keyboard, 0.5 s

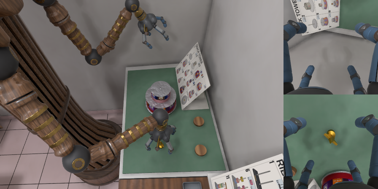R 16 1090 472, 0 100 0, -54 0 84, 155, tips 0 -87 179, 87 0 179, 0 87 179, -87 0 179. L 33 780 1074, 48 87 12, -60 43 -68, 153, tips 0 87 179, 86 0 179, 0 -86 179, -86 0 179. Base. Camera 1195, -7 79 60, 100 9 0

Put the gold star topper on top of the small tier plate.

R> f38 w2 x37 thumb 0 11 0 index -20 0 0 middle 0 -21 0 ring 20 0 0
